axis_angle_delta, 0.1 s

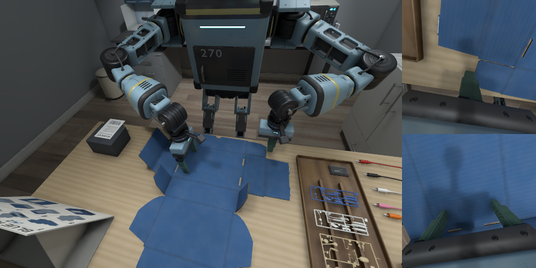R 509 -61 16, 1 17 -99, 100 -5 0, 93. L 400 234 19, 0 0 -100, -4 -100 0, 0. Base. Camera 942 124 602, -69 -21 -70, -23 97 -7

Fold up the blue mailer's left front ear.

right position: -0.1 0.0 -1.1; rotation: 0.15 0.83 0.54 0.5; gripper: 9.4
left position: 0.2 -0.2 -1.0; rotation: -0.64 -0.73 0.22 0.1; gripper: 0.0
base: 0.0 0.0 0.0
